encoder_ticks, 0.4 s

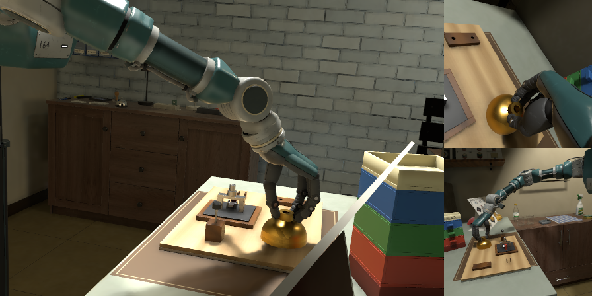R joints 87 38 -112 74 -91 29 -171, 672 -137 64, 0 0 -100, 85 52 0, 20, tips 15 28 124, 21 63 125, 4 63 125, -13 58 122, -28 60 109. Torso joints 762. Base. Camera 715 -890 321, -21 96 -20, 97 23 8
3036,2477,771,2892,1008,2381,101,20,15,28,124,21,63,125,4,63,125,-13,58,122,-28,60,109,762,0,0,2048

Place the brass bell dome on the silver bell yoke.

3036,2477,771,2893,1007,2381,101,26,15,25,125,21,67,126,4,67,125,-13,61,122,-28,63,109,762,0,0,2048
